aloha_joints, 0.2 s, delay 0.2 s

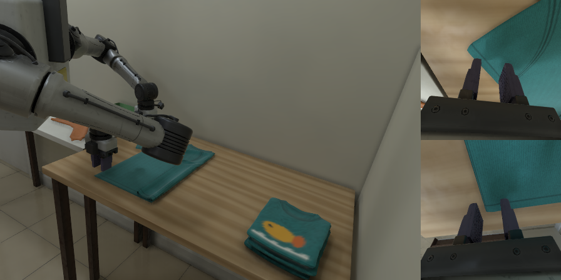R joints 67 -6 -113 119 60 -85 80, 178 96 42, 0 0 -100, 78 -62 0, 30. L joints 42 80 -75 130 63 -71 92, 313 374 57, 0 0 -100, 63 -77 0, 30. Torso joints 355. Base. Camera 332 -771 533, 22 89 -40, 98 -18 12
[0.741, 1.404, -1.309, 2.264, 1.096, -1.235, 1.611, 0.32, 1.167, -0.113, -1.966, 2.085, 1.055, -1.487, 1.402, 0.32, 0.355, 0.000, 0.000, 0.000]

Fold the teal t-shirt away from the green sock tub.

[0.683, 1.428, -1.325, 2.249, 1.059, -1.169, 1.802, 0.32, 1.167, -0.113, -1.966, 2.084, 1.056, -1.487, 1.401, 0.32, 0.355, 0.000, 0.000, 0.000]
